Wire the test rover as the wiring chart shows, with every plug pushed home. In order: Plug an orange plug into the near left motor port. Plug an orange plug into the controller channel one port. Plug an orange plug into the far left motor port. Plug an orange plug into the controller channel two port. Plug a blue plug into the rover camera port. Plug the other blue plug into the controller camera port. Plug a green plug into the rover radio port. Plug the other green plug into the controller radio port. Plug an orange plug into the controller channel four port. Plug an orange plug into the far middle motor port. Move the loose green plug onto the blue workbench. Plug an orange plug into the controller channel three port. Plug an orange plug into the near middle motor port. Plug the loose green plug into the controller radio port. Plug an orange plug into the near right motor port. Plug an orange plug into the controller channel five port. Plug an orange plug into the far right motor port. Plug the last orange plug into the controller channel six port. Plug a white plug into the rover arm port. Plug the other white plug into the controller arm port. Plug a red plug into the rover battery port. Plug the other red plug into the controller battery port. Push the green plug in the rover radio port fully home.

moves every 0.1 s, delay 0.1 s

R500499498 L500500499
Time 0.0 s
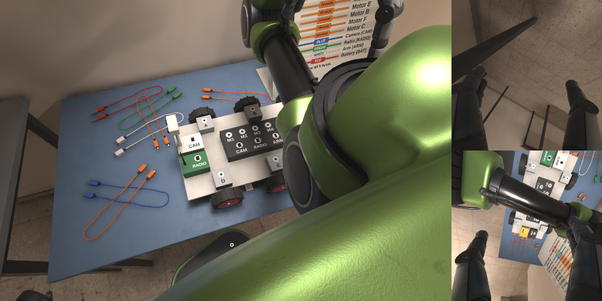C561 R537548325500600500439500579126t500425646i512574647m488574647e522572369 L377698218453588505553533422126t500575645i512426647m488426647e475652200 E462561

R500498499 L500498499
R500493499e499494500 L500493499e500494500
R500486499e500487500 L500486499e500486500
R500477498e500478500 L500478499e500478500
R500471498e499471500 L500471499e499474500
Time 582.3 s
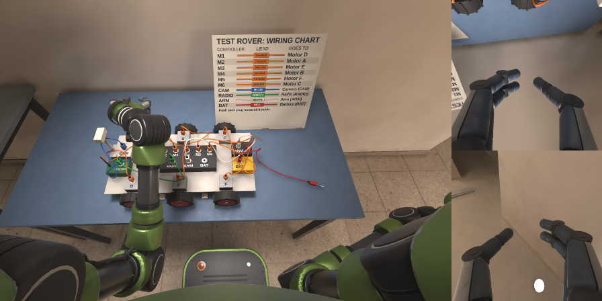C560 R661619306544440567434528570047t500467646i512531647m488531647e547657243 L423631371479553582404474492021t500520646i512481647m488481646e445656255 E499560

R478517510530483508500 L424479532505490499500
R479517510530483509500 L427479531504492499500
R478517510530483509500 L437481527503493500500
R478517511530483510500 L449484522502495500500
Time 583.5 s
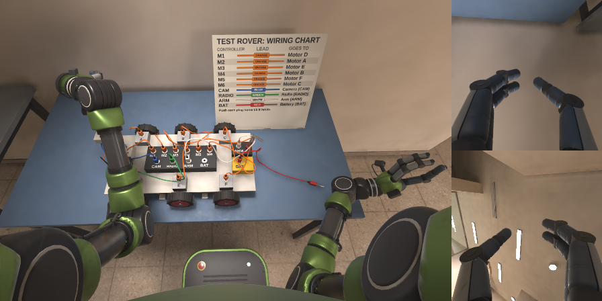C560 R638637316552415508415449508051t500466646i512533647m488533647e551657240 L389621386468548582406476477021t500520646i512481647m488481646e437651277 E499560

R475521509528486516500
R474522508528487517500
R473521509528487518500
R473521509528488518500
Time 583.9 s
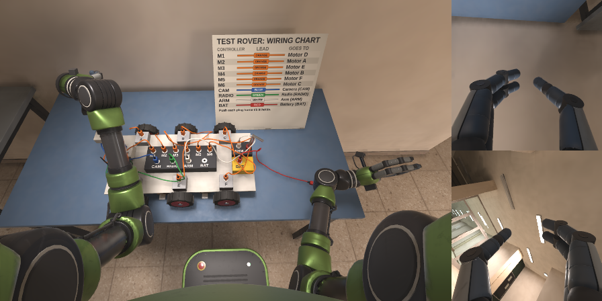C560 R630644318567426491427436477051t500466646i512533647m488533647e552657240 L389621386468548582406476477021t500520646i512481647m488481646e437651277 E499560

R473520510527488519500
R473520510527489520500
R473520510526490521500 L500499499
R472520509526491523500
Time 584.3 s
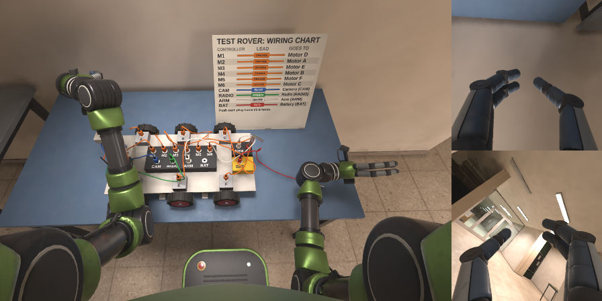C560 R623650321581444482443433452051t500466646i512533647m488533647e553657239 L389621386468548582406476477021t500520646i512481647m488481646e437651277 E499560

R472521509525492524500
R473522509525493524500
R473524508524495525500
R473526508524496526500
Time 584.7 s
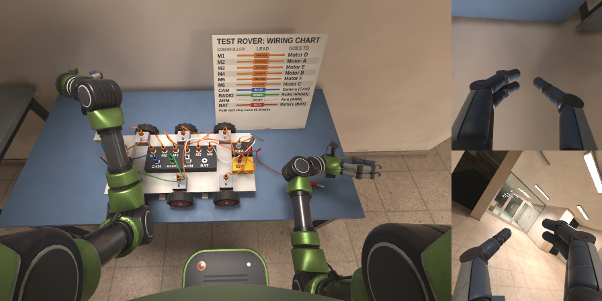C560 R613659325595477478468440427051t500466646i512533647m488533647e554657238 L389621386468548582406476477021t500520646i512481647m488481646e437651277 E499560

R472526507523497527500
R471527507522498528500
R471527507521500529500
R471529508520502530500
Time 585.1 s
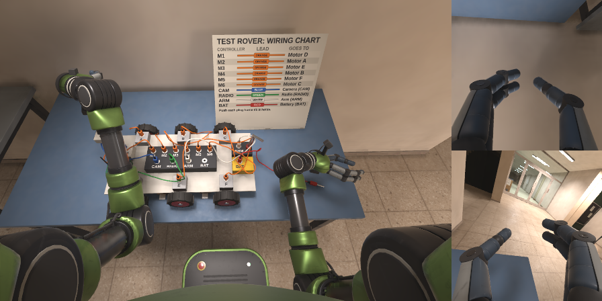C560 R605668327597508479485451414051t500466646i512533647m488533647e555657238 L389621386468548582406476477021t500520646i512481647m488481646e437651277 E499560

R471531508519504531500
R471533508517506531500
R471536508515508531500
R472537508512509530500
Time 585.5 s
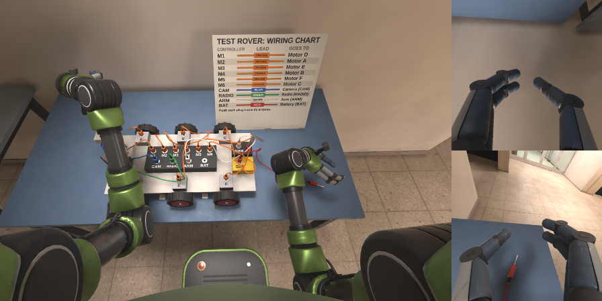C560 R594680330585548480495469405051t500466646i512533647m488533647e555657239 L389621386468548582406476477021t500520646i512481647m488481646e437651277 E499560

R476537507505506522500
R482533505499502513500
R489523502497500506500
hold
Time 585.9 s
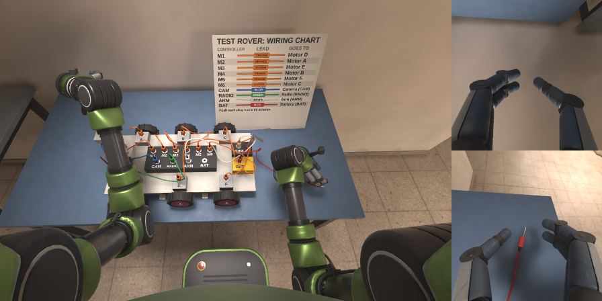C560 R588691332574564478496471404051t500466646i512533647m488533647e555657242 L389621386468548582406476477021t500520646i512481647m488481646e437651277 E499560

hold
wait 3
R500500500
R501500500 L501499499
hold
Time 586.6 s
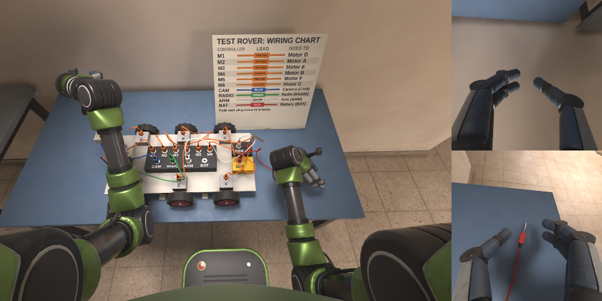C560 R587693333573565477497470405051t500466646i512533647m488533647e555657242 L389621386468548582406476477021t500520646i512481647m488481646e437651277 E499560

hold
L501499498
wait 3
R500503499499500500500
R500505499498499500500
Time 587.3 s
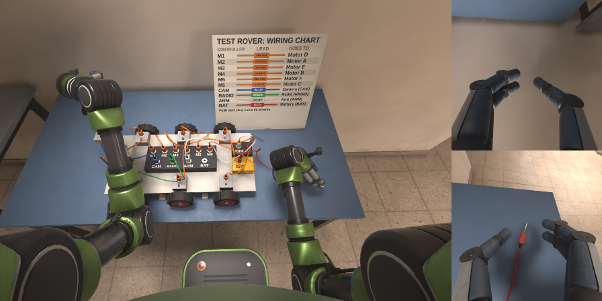C560 R587693333573565477497470405051t500466646i512533647m488533647e554657243 L389621386468548582406476477021t500520646i512481647m488481646e437651277 E499560

R500506499
hold
R500502499499500500500
hold
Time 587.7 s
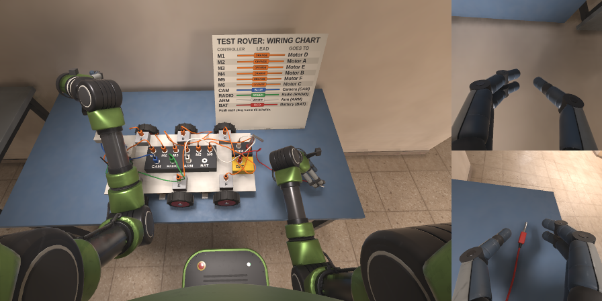C560 R587695333573564477497468405051t500466646i512533647m488533647e554657243 L389621386468548582406476477021t500520646i512481647m488481646e437651277 E499560

hold
hold
hold
R500506499500501500500t500509500i500492500m500492500
R500513499500502500500t500513500i500488500m500488500
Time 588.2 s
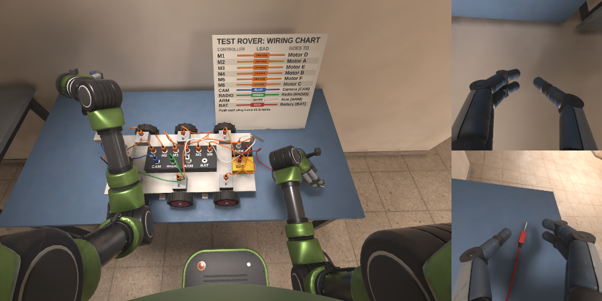C560 R587695333573564476497468405048t500467646i512532647m488532647e554657243 L389621386468548582406476477021t500520646i512481647m488481646e437651277 E499560

R500520499t500512500i500488500m500488500
R500524499501502500500t500505498i500496499m500496499
R499524499501502500500t500513495i500490497m500490497
R499522499t500504499i500497499m500497499
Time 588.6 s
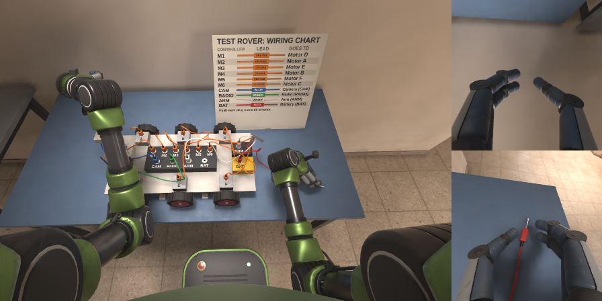C560 R587701333572564475495468405027t500478645i512522646m488522646e554657244 L389621386468548582406476477021t500520646i512481647m488481646e437651277 E499560

R499518500t500511497i500492498m500492498
R500513500t500514495i500488497m500488497
R500509500500500500500t500499501i500501501m500501501
Rt500490504i500505503m500506503
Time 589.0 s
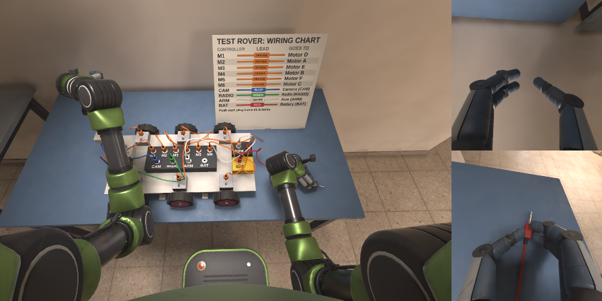C560 R586707333572564474494468405004t500492641i512511644m488514644e554657245 L389621386468548582406476477021t500520646i512481647m488481646e437651277 E499560

Rt500485505i500508503m500507503
Rt500490503
Rt500494501m500501500
Rt500503501i500495500m500494500
Ri500495500
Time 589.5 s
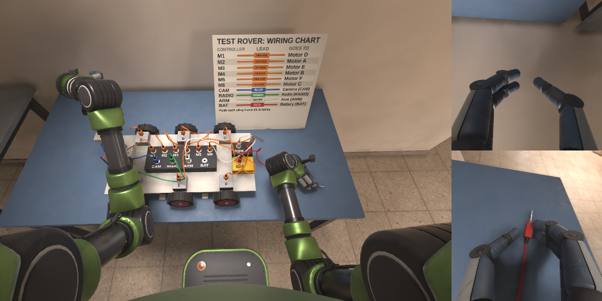C560 R586708333572564474494468405022t500481645i512519647m488520647e554657245 L389621386468548582406476477021t500520646i512481647m488481646e437651277 E499560

Ri500495500m500494500
Rt500505500i500495500m500494499
Rt500505500i500495500m500494499
Rt500505500i500495500m500494500
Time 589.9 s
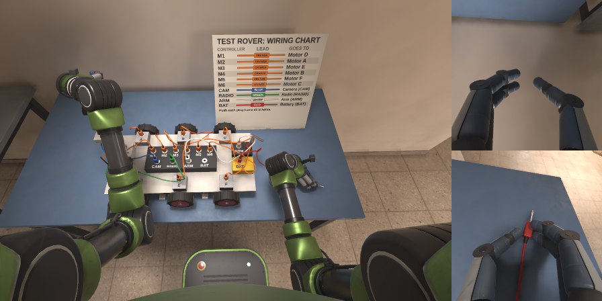C560 R586708333572564474494468405010t500486645i512513647m488513647e554657245 L389621386468548582406476477021t500520646i512481647m488481646e437651277 E499560

Rt500499500i500495500m500499500
Ri500495500
Rt500501500i500497500m500497499
Rt500512495i500493497m500489496
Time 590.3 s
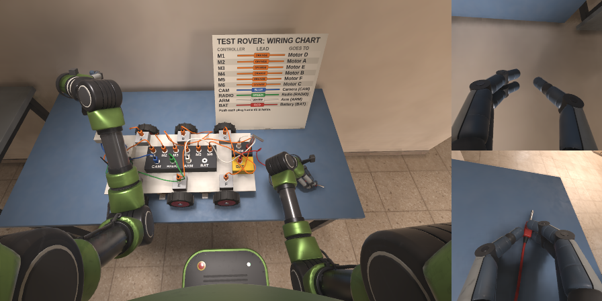C560 R586708333572564474494468405007t500486646i512507647m488513647e554657245 L389621386468548582406476477021t500520646i512481647m488481646e437651277 E499560

Rt500522490i500487493m500482493
Rt500522489i500487493m500481492
Rt500515493i500494497m500482493
R501499499i500496498m500479491
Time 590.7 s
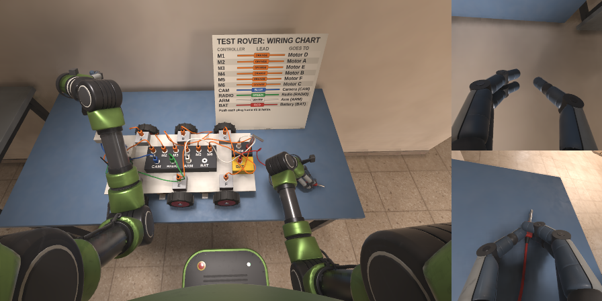C560 R586708333572564474494468405000t500492644i512499643m488514648e554657245 L389621386468548582406476477021t500520646i512481647m488481646e437651277 E499560

R501497499t500507497i500500499m500483493
R500494499
R500489498
R499483498i500499500
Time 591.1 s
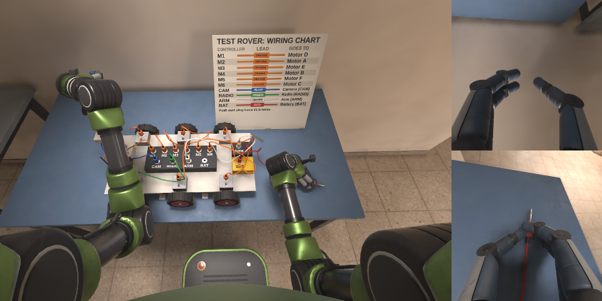C560 R586707333572564474494468405000t500491644i512501643m488514648e554657245 L389621386468548582406476477021t500520646i512481647m488481646e437651277 E499560

R500479498
R500477499
R501481499
hold
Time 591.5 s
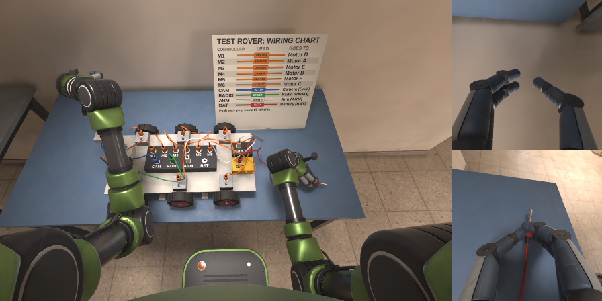C560 R586701333572564474494468405000t500491644i512501643m488514648e554657244 L389621386468548582406476477021t500520646i512481647m488481646e437651277 E499560

hold
R500498499
hold
Rm500482492
R500497500 L500498499
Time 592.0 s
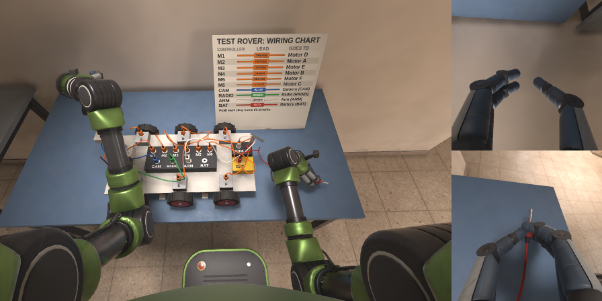C560 R586699332572564474494468405000t500491644i512501643m488514648e554657244 L389621386468548582406476477021t500520646i512481647m488481646e437651277 E499560

R496487500 L498489498
R491474500 L494480496500498500500
R479458502504503503500 L481478487500494500500
R466446504508506507500 L466483478500489500500
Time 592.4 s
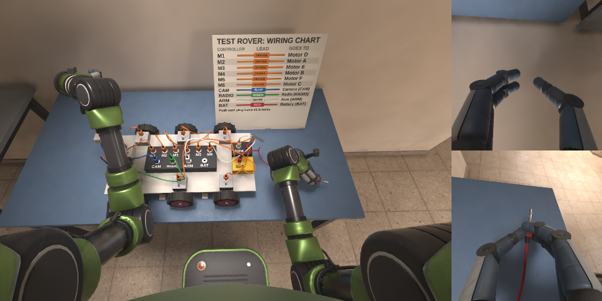C560 R585694333572564474494468405000t500491644i512500643m488514648e554657245 L388618386467548581406476476021t500520646i512481647m488481646e436650279 E499560

R452439505513509511500t500509497i500498499m500481492 L451495469500484500500
R441438505516512514500t500511495i500496498m500479490 L442505465500482500500
R436440504518514517500t500514494i500494497m500477489 L438513462499482500500
R434442504521517520500t500517492i500493496m500476488 L437515460499483500500
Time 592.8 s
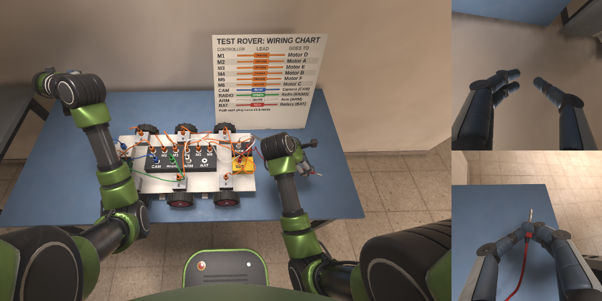C560 R572678334564574477489479403000t500491645i512500643m488513648e553657249 L375616378456548576410476463021t500520646i512481647m488481646e433649279 E499560

R435446502523518522500t500519490i500491495m500474486 L439515460499486500500
R435450501525520524500t500521488i500490494m500472484 L442513461500489500500
R437459501527521525500t500521489 L451511467500493500500
R439467501527521525500m500471484 L461507474
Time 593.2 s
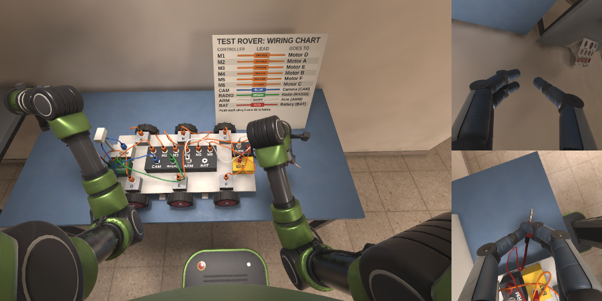C560 R551661336542590488474499404000t500492644i512498642m488513648e550656257 L355621365445549567417476449021t500520646i512481647m488481646e429650275 E499560

R442476501528521525500 L476504484500498500500
R443482501527521526500
R442489502528521526500
R440494504528520526500t500518492i500493497m500472486
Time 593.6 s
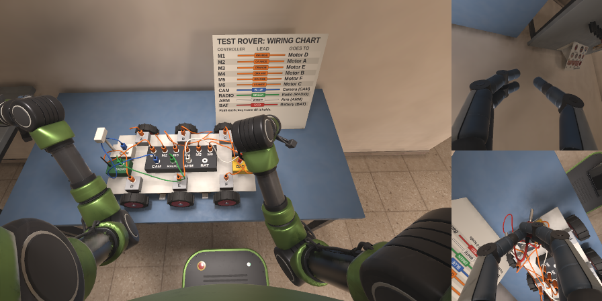C560 R531652337515598511450517415000t500492644i512497642m488513648e547656259 L345623359442549565419476446021t500520646i512481647m488481646e427651272 E499560

R434501505528520525500t500512495i500497499m500476489
R429507505527520525500t500509497i500499500m500479490
R424517505526519524500t500507498i500502501m500481492
R424526504524517522500i500501500
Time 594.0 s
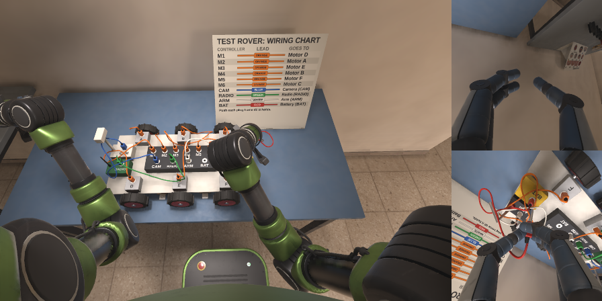C560 R506652340493590544424523439000t500491645i512498643m488513648e546656255 L344623359442549565419476446021t500520646i512481647m488481646e427651272 E499560

R434533503519513518500t500511495i500499499m500480491
R448536502514510513500t500515493i500496498m500479490
R467534501508506508500t500517491i500494496m500477488
R481529500t500519490i500493496m500475487
